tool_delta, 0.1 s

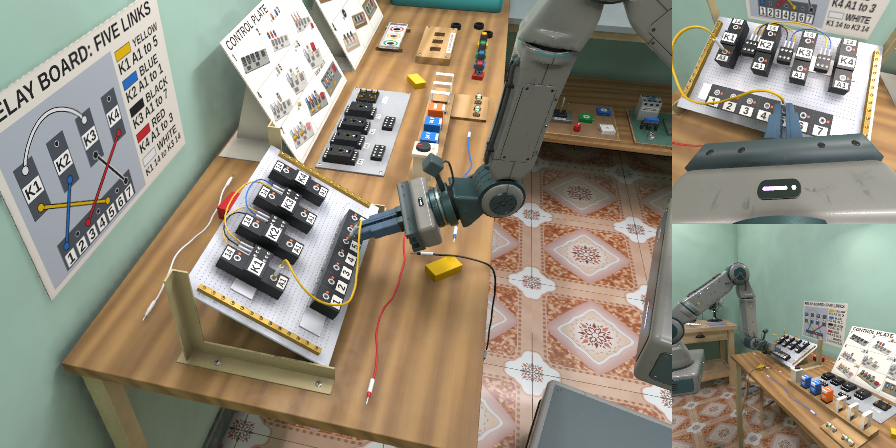R 37 616 726, -93 37 1, -6 -16 99, 5. Base. Camera 708, -1 64 77, 100 1 0

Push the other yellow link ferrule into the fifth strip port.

R497500504500500500495 B500500500
